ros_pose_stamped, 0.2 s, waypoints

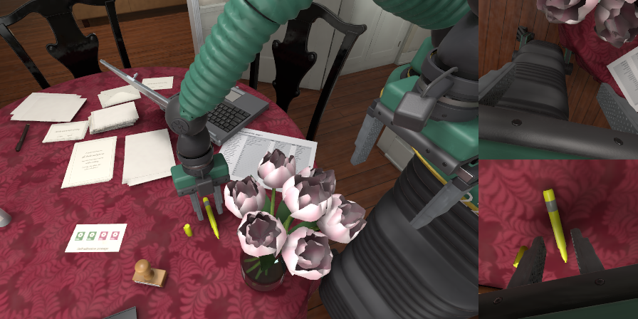R 535 -268 41, 0 14 -99, -100 6 1, 36. L 307 -60 272, 0 0 -100, 0 -100 0, 110. Camera 590 65 590, -25 -61 -75, -92 40 -2
right_pose: {position: {x: 0.5347, y: -0.2676, z: 0.0412}, orientation: {x: -0.684, y: 0.726, z: 0.049, w: 0.049}}
right_gripper: {position: 0.0358}
left_pose: {position: {x: 0.3067, y: -0.0602, z: 0.2718}, orientation: {x: -1.000, y: 0.000, z: 0.001, w: 0.001}}
left_gripper: {position: 0.1100}

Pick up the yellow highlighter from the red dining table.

right_pose: {position: {x: 0.5335, y: -0.2693, z: 0.0354}, orientation: {x: -0.684, y: 0.726, z: 0.047, w: 0.052}}
right_gripper: {position: 0.0328}
left_pose: {position: {x: 0.3067, y: -0.0602, z: 0.2718}, orientation: {x: -1.000, y: 0.000, z: 0.000, w: 0.000}}
